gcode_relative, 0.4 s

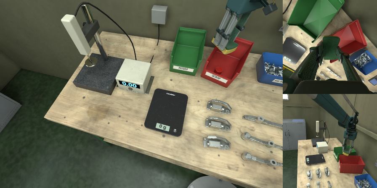R 756 -217 211, -1 2 -100, -9 -100 -2, 49. Camera 449 317 658, 48 -17 -86, -46 -89 -8

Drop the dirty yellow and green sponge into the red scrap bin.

G91 G1 X5.4 Y-79.1 Z-37.1 A-0.2 B0.0 C3.1 S46.1
